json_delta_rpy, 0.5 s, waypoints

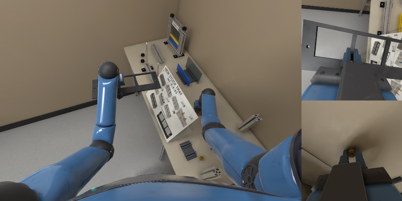R 550 -402 18, 0 0 -100, -25 -97 0, 24. L 607 128 318, 42 5 -91, 12 -99 0, 12. Base. Camera 101 -7 908, 55 -6 -83, -10 -99 0

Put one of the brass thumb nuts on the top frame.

{"right": {"position": {"x": 6.9, "y": 3.3, "z": 79.0}, "rotation": {"roll": -2.6, "pitch": -7.7, "yaw": 3.8}, "grip": 0.00}, "left": {"position": {"x": -3.1, "y": 1.9, "z": 20.6}, "rotation": {"roll": -1.2, "pitch": -0.4, "yaw": 0.9}, "grip": 0.00}, "base": {"forward": -0.1, "left": -0.1, "turn_left": 0.0}}
